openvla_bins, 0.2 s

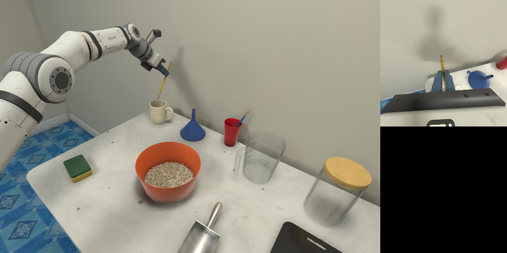R -108 -236 901, 49 35 80, 66 45 -60, 6. Camera 556, 2 -82 -57

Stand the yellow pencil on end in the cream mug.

125 143 135 126 127 129 1
